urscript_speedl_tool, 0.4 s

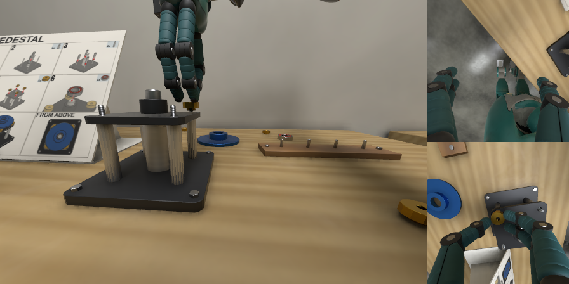R -36 -20 232, 0 100 0, -19 0 -98, 20, tips 0 -20 145, 12 17 146, -12 18 146. L -264 -77 -13, 0 100 0, 76 0 65, 126, tips 0 75 145, 12 -74 147, -12 -74 147. Base. Camera 102, 0 26 97, 100 0 0

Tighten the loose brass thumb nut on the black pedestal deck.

speedl(in_tool([-0.004, 0.001, -0.005, 0.00, 0.00, -2.22]), a=5) # right
rq_move(200) # right
set_thumb([0.000, 0.000, 0.000]) # right
set_index([0.000, 0.008, 0.000]) # right
set_middle([0.000, 0.004, 0.000]) # right
speedl(in_tool([0.000, 0.000, 0.000, 0.00, 0.00, 0.00]), a=5) # left
rq_move(0) # left
set_thumb([0.000, 0.000, 0.000]) # left
set_index([0.000, 0.000, 0.000]) # left
set_middle([0.000, 0.000, 0.000]) # left
set_base([0.000, 0.000, 0.000])
